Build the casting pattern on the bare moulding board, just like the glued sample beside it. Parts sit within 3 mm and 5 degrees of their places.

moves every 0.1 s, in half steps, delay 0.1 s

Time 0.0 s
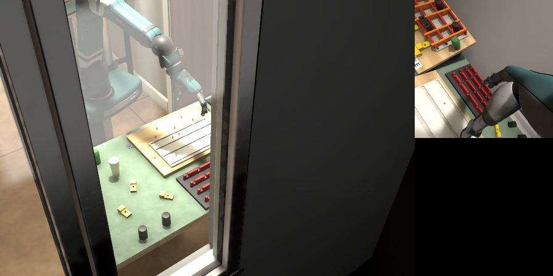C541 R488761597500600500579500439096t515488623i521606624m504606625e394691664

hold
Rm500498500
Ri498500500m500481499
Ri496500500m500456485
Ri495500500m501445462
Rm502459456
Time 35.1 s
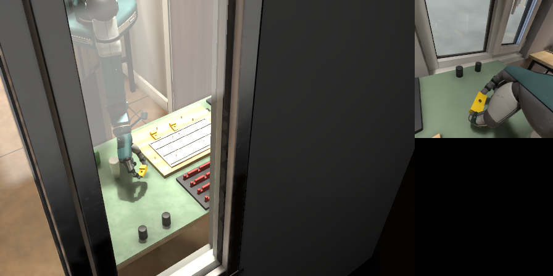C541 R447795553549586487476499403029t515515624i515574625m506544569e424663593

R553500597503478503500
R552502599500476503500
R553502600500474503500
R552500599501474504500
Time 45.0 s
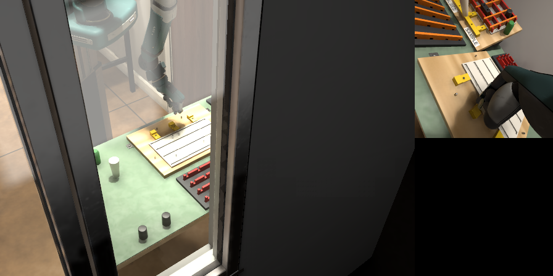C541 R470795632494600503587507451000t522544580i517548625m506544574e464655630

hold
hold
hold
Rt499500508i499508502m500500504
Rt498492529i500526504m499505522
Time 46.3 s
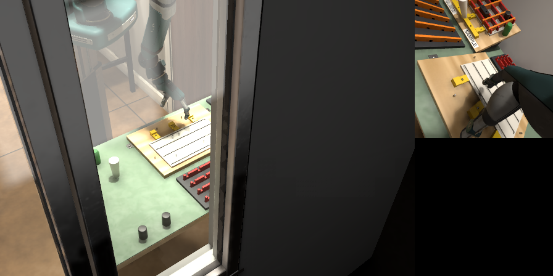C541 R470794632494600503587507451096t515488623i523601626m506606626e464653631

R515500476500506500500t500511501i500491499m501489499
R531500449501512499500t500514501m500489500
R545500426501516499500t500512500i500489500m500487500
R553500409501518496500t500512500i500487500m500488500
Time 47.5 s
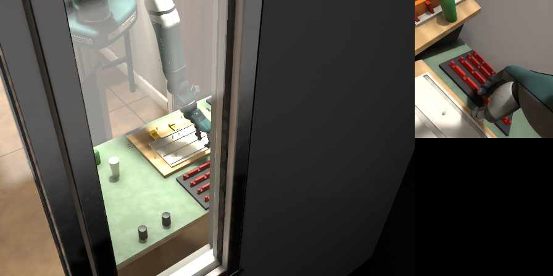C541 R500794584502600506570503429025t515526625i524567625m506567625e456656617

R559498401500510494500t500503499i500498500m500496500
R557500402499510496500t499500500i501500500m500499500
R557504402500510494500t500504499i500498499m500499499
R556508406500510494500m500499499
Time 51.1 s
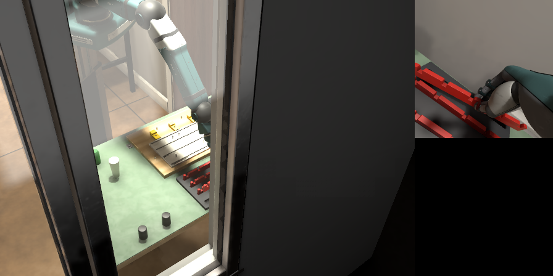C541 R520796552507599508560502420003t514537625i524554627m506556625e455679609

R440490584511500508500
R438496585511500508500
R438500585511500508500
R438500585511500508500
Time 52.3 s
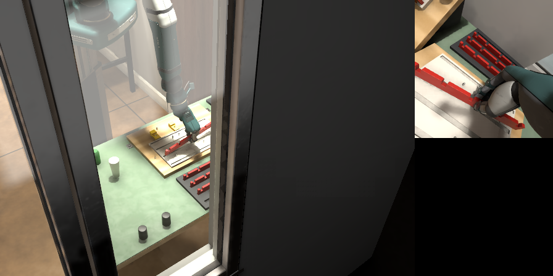C541 R486799598492596526558526423003t515536625i525553626m507556626e455655617

R500500500
hold
hold
hold
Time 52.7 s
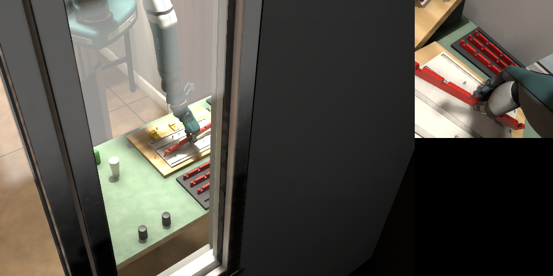C541 R486799598492596527558526423003t515536625i525553626m507556626e455656617

R499500499503514494500
R499504499504524490500
R499508499503518491500
R500510500
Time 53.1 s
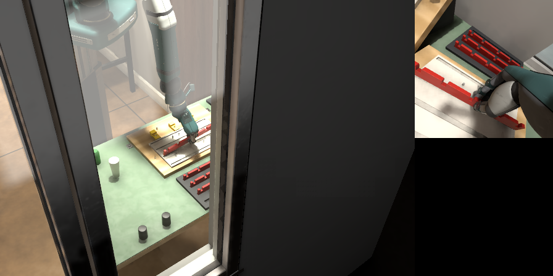C541 R486800598500596529550525417003t515536625i525553626m507556626e455657616

R501508499500500500500
R503506497
R503506494499498501500
R501506496
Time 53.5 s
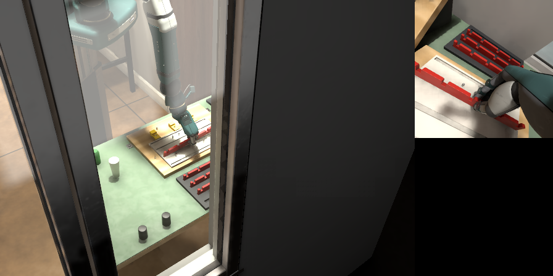C541 R486802597500596529550525417003t515536625i525553626m507556626e455658616

R500504497500500500500t504513496m499494497
R497506497500504500500
R497506497501504499500
R500504497501504499500
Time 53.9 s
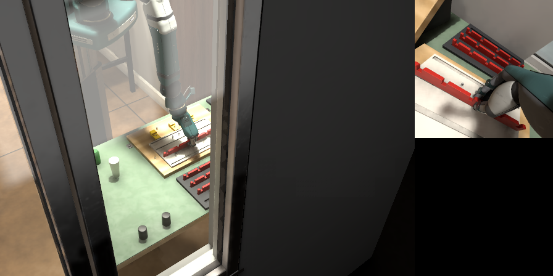C541 R486803596500596529550525417003t515536625i525553626m506556625e455659615

R500502497500504497500
R499502499497504494500
R496502504491502489500
R493502507484502482500
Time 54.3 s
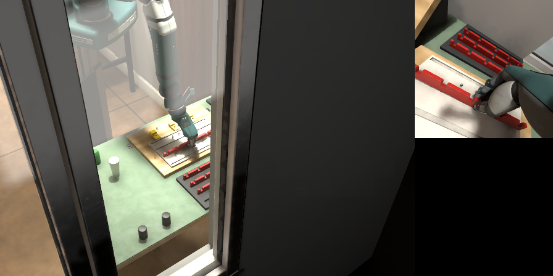C541 R486803596504596528548523415003t516536625i525553626m506556625e455660615

R492502509481500479500
R492502509483500480500
R496502507489500489500
R499502504496500496500
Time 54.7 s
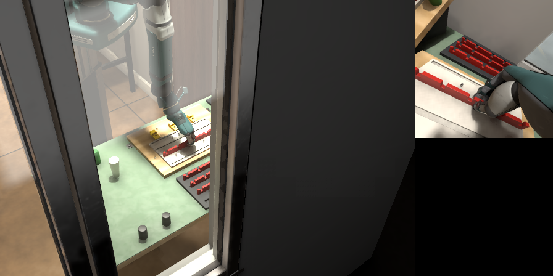C541 R485804597517597516550506414003t516536625i525553626m506556625e456663614

hold
R501502501500500500500
hold
hold
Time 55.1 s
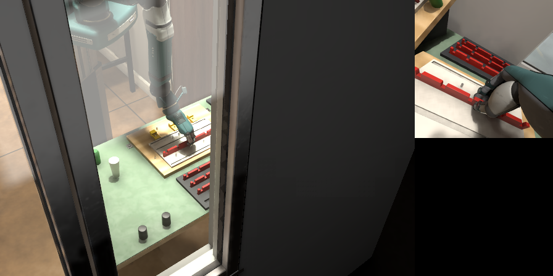C541 R485804598518597515550504414003t516536625i525553626m506556625e456664614

Rt502510497i498494498m500496498
Rt501503499i499498499m500499499
Rt500499500i500501500m500501500
R500500500t500497500i500503500m500503500
R500500500t500495500i500505500m500505500
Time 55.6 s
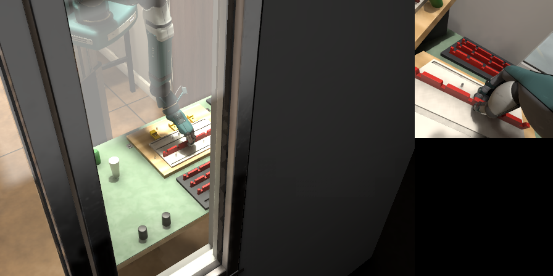C541 R485804598518597515550504414007t515534625i525555626m506557625e456664614

Rt500491500i500515500m500510500
Rt500495499i499510499m500506500
Ri499505499
Rt500501499
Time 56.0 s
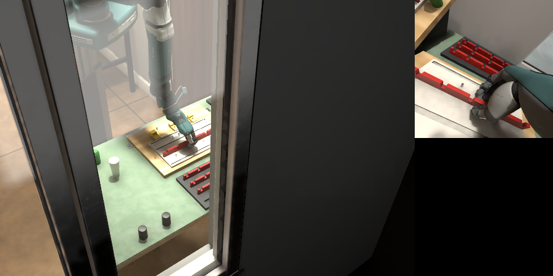C541 R485804598518597515550504414023t515528624i524566626m506565625e456664614

Rt500501500
R500496500
R500480500
R506464494
R528464469499498501500
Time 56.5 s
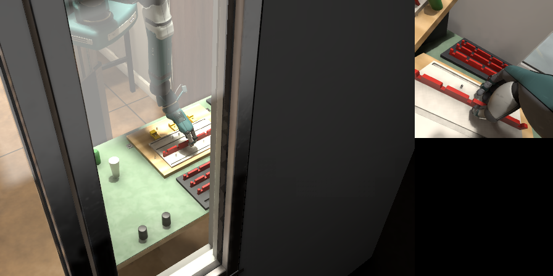C541 R485801598518597515550504414021t515529624i524565625m506565625e456662615

R555474442496494501500
R570486426494492503500
R573494420494492503500
R572498419494492503500
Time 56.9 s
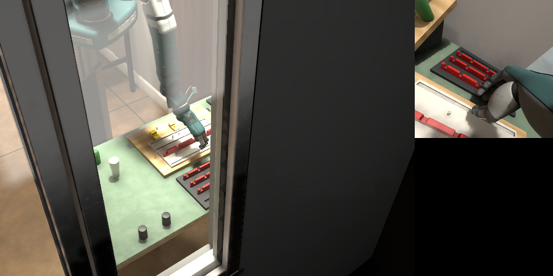C541 R499797583515598512554502416021t515529624i524565625m506565625e455660615

R572498419494492503500
R573498417494492503500
R570500423494494503500
R558506436496494501500
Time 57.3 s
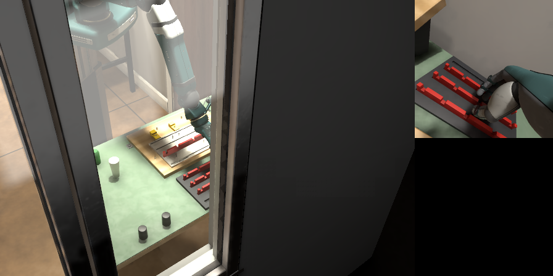C541 R513797568512599510558501419021t515529624i524565625m506565625e456666613

R541508453496496501500
R521506473
hold
R500500500499500499500
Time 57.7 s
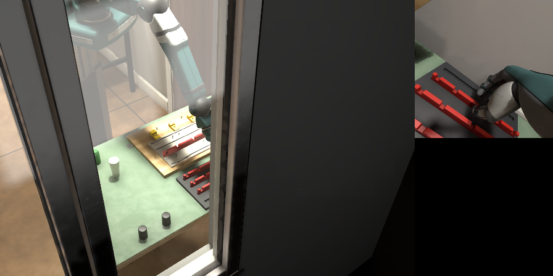C541 R520798560510599508560501420021t515529624i524565625m506565625e457674612

R499500501
R500502500
R504514493
R510526487
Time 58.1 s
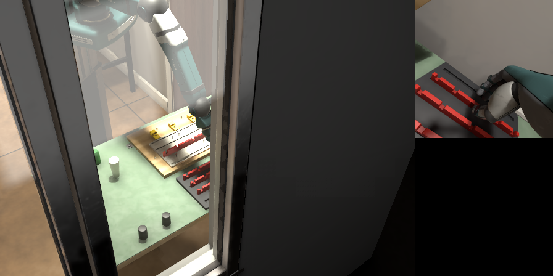C541 R521799560511599508560500420021t515529624i524565625m506565625e457676612

R508536489
R504536493
R501530499499500499500
R500522500
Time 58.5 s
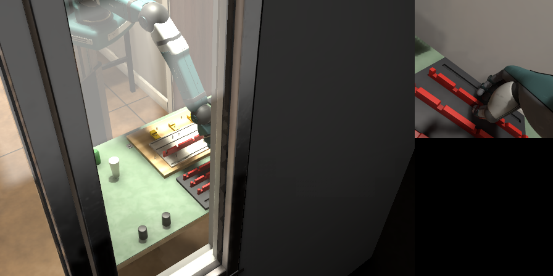C541 R522805558510599508560500420021t515529624i524565625m506565625e457683611

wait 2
R500500500
hold
Rt500504500i500495500m500495500
hold
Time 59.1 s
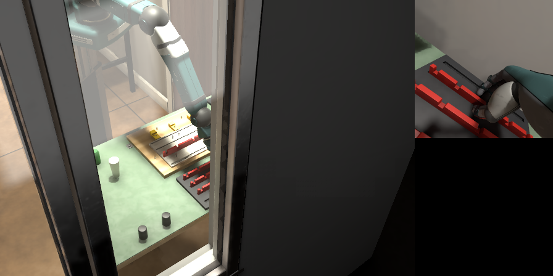C541 R522808558511599508560499420021t515529624i524565625m506565625e457686611

Rt500504500i500495500m500495500
Rt500503500i500495500m500495500
Rt500503500i500495500m500495500
Rt500503500i500495500m500495500
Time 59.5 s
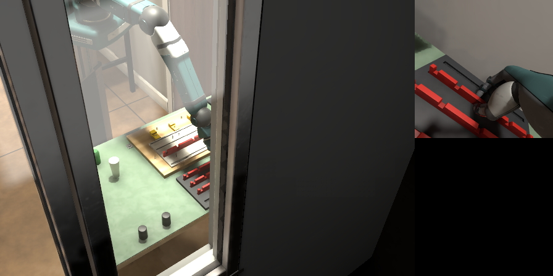C541 R522808558511599508560499420011t516533624i524559625m506559625e457686611

Rt500504500i500495500m500495500
Rt500499500i500494500m500500499
Rt500503499i499498499m500499499
Rt500507497i498498498m500497498
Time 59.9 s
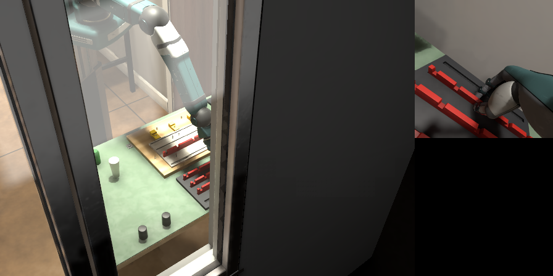C541 R522807558511599507560499420006t515534625i525554626m506555626e457685611

Rt501513496i498497497m500495498
Rt501511497i499496498
Rt501509497
hold
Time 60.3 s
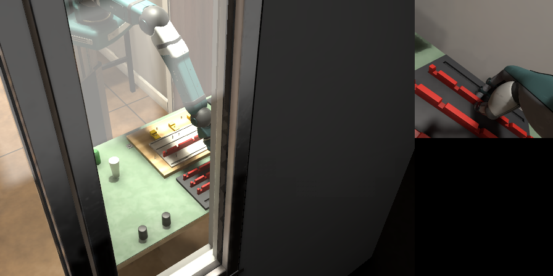C541 R522808558511599508560499420004t515536624i524555625m507555625e457686611

R500496500
R500480500
R500456500
R499426501501498501500
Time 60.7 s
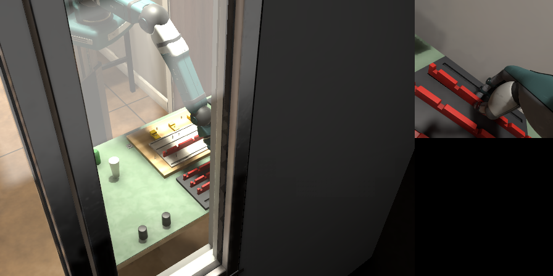C541 R522805558511599507560499420004t515536624i524555625m507555625e457684611

R496406504501498504500
R486406517503492511500
R475420534504482521500
R461452554506468534500
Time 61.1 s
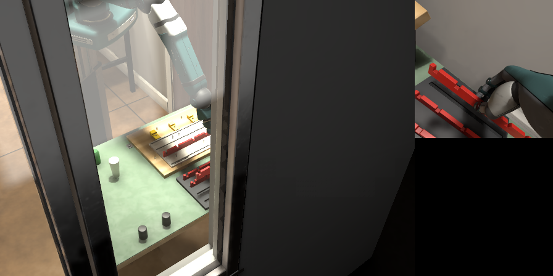C541 R519785562503600509565505424004t516536623i524555625m507555625e455663614

R450484568509456542500
R451500567507446544500
R459502558505438541500
R468502550503434537500
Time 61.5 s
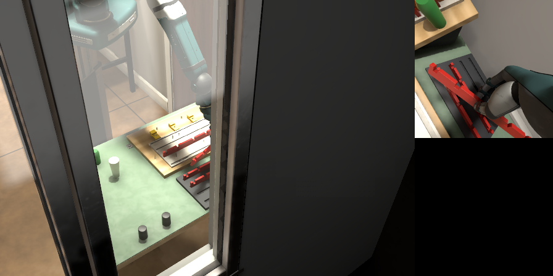C541 R509783573474596508581526448004t516536623i524555625m507555625e455656617

R471502547502432533500
R472502543504430530500
R473502541504430527500t501508498m499494497
R473502538504430524500
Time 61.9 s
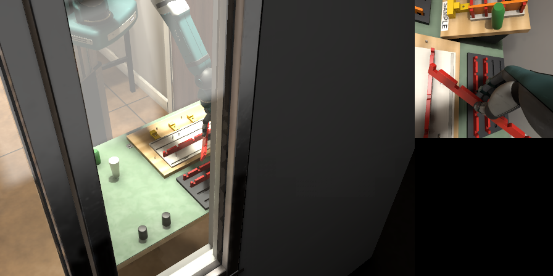C541 R500783583452587488587548498004t516536624i524555625m507555625e457654620

R475502537506432523500
R473500536507432521500
R473500536510430518500
R472500534511430517500
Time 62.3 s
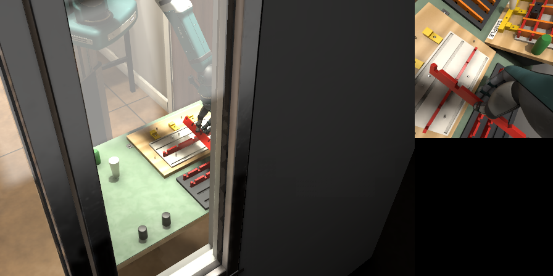C541 R495783589451581469573558536004t516536624i524555625m506555625e458653623

R472500534513430515500
R471500533514430514500
R471500533517430514500
R472500531518430513500
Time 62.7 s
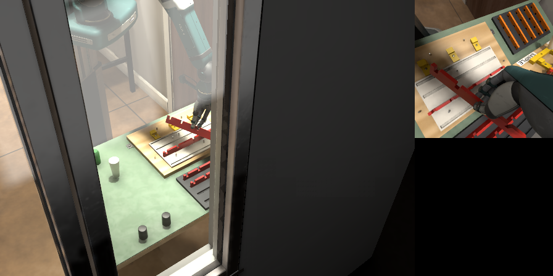C541 R490783595463580453537560571004t516536624i524555625m506555625e460652625

R471500530520430511500
R471498530521432510500
R469498531524432510500
R469500528527432507500
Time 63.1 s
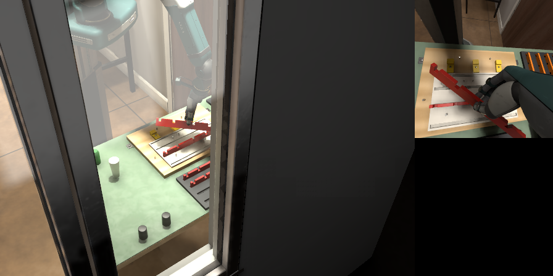C541 R484783601482585450491549587004t516536624i524555625m506555625e460650627

R469508528528434505500
R472532526528440505500
R476556524527448504500
R486566514517468503500
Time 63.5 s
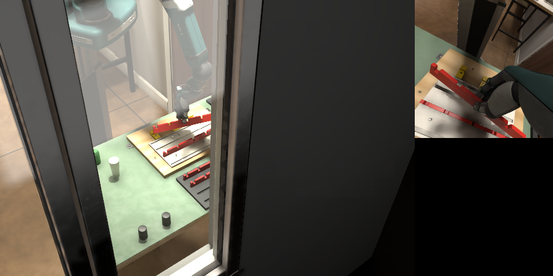C541 R478790608499594466446528579004t516536624i524555625m506554625e462654627

R496560504506488500500
R499536501
R500512500
R500500500500500500500
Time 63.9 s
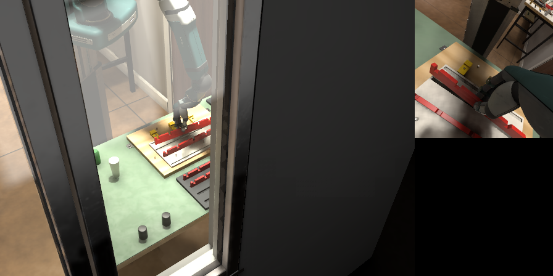C541 R477798609501595469442526577004t516536624i524555625m506554625e464661626

hold
hold
R500510497501494496500
R499518496503490494500
R497518497503492497500
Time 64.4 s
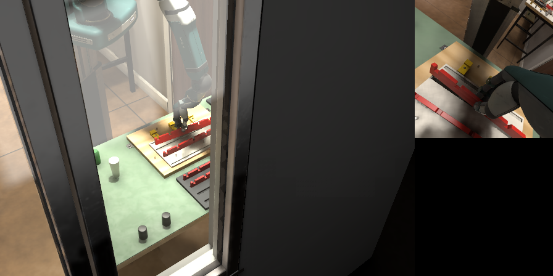C541 R477799609503595469441526576004t516536624i524555625m506554625e464662625

R499514499501496499500
R499508501
R499506504500498500500
R497504506
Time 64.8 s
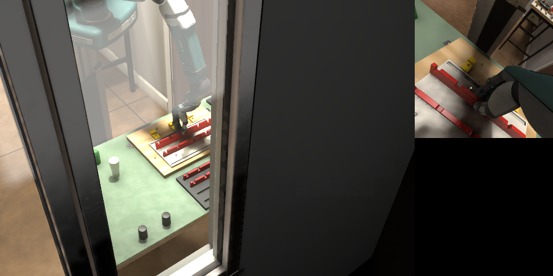C541 R477802609505596471438526574004t516536624i524555625m506554625e464664625

R499504504500498500500
R500504503
hold
R501502501500502500500
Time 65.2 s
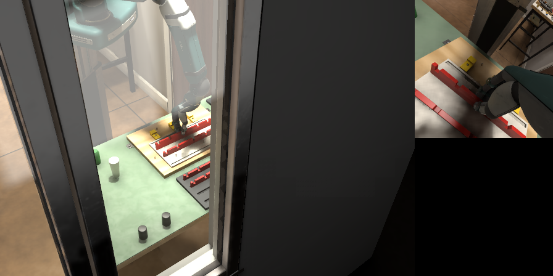C541 R477803610505596471437526574004t516536624i524555625m506554625e465665625

R500502503499504501500
R500502503500504503500
R501502501503504506500
R503502497507502513500
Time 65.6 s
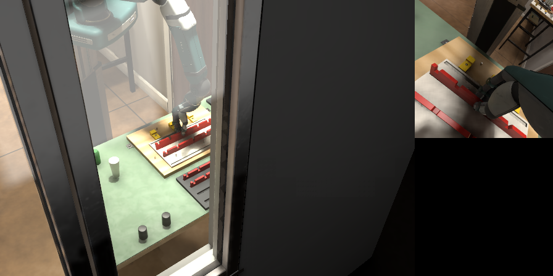C541 R477803610504596471438525575004t516536624i524555625m506554625e465666625

R507502493511502520500
R508502491514502523500
R508502491513500518500
R503502494509500511500t499509498i499496499
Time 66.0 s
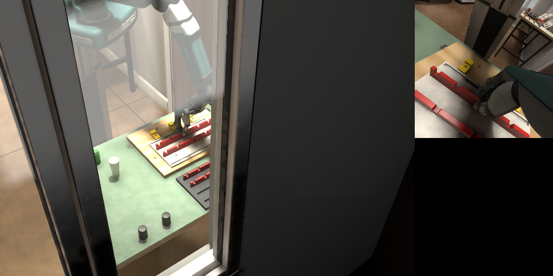C541 R478804609489597479437510577004t516536624i524555625m506554624e466675624

R500502497
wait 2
Rt500507498i500498499m500497499
Rt500502499i500499499m500499499
Rt500499500i500501500m500501500
Rt500497500i500503500m500503500
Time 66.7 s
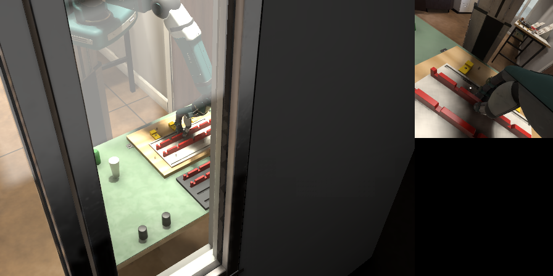C541 R478804609486597481437506577005t515534625i524555625m506554624e466677624

Rt500495500i500505500m500505500
Rt500493499i500509500m500509500
Rt500496500m500508501
hold
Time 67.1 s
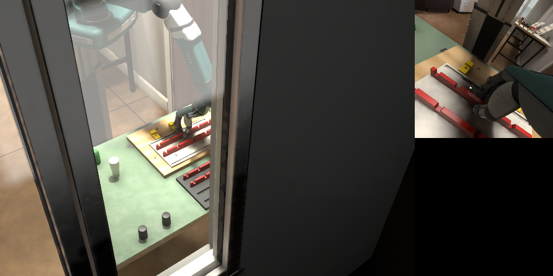C541 R478804609486597481437506577020t515528624i524563625m506563624e467677624

R500496500
R500478500t500501500
R501458499496504499500
R510448490482520499500
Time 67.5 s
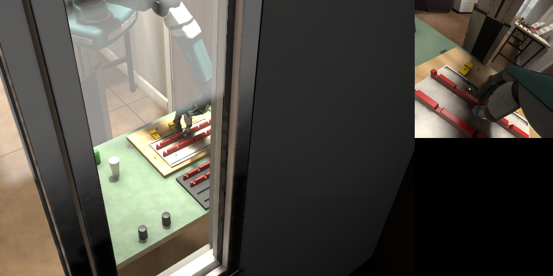C541 R478799608487597480438507578021t515529624i524565625m506565625e466672624

R521450481469540497500
R527468476460552495500
R530486473459560493500
R529498470462562493500
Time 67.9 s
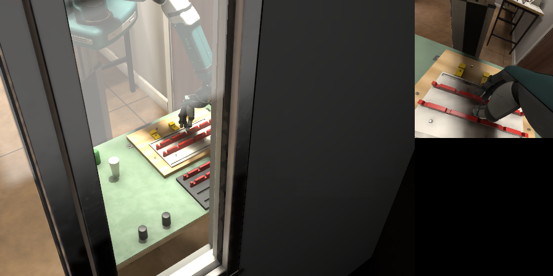C541 R483792603479590461468531589021t515529624i524565625m506565625e465664625

R531500469465564490500
R531502469467566487500
R529502470469566486500
R528500469472566483500
